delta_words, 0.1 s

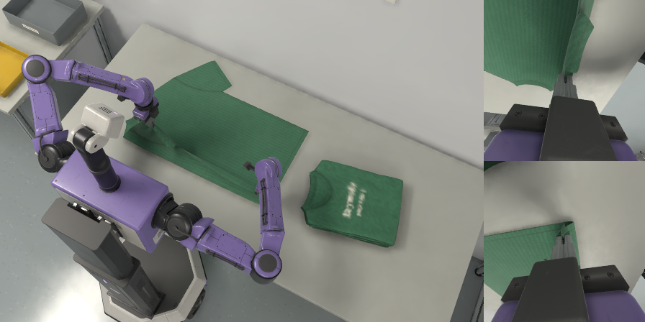R 98 1714 733, 0 100 0, -47 0 -88, 4. L -342 1608 984, 0 100 0, -46 0 -89, 4. Base. Camera 2582, 0 89 45, 100 -1 0

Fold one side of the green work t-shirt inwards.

R right 6 down 8 away 10 close 3 L right 12 down 20 away 22 tipaway 0 close 3 B500500500
